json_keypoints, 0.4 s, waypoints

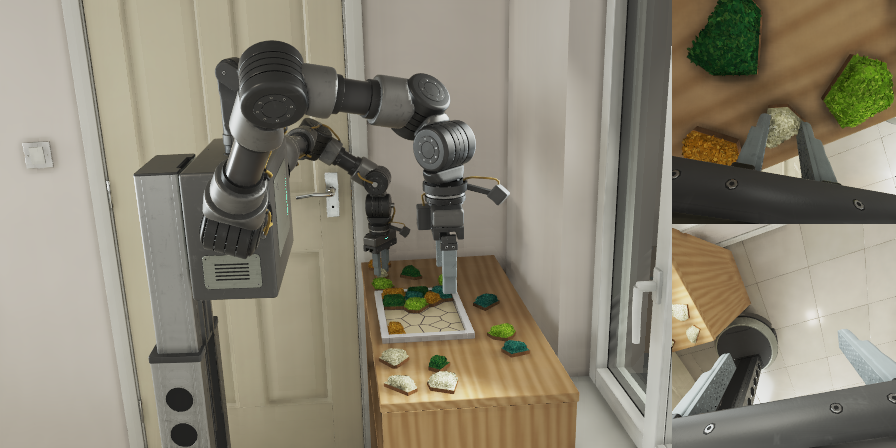R 449 -446 433, 0 0 -100, 0 -100 0, 110. L 345 630 29, 0 0 -100, -60 -80 0, 30. Base. Camera 344 -1633 895, -6 95 -30, 100 4 -5
{"right": {"points": [448.9, -446.3, 553.1, 448.9, -381.2, 433.2, 448.8, -511.2, 433.1]}, "left": {"points": [344.7, 629.9, 149.4, 330.0, 610.3, 29.4, 359.9, 650.0, 29.5]}, "base": [0.0, 0.0, 0.000]}

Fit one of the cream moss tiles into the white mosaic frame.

{"right": {"points": [449.0, -446.3, 553.1, 449.0, -381.3, 433.1, 448.9, -511.3, 433.1]}, "left": {"points": [346.0, 627.2, 177.7, 334.7, 611.4, 57.7, 357.1, 642.8, 57.7]}}
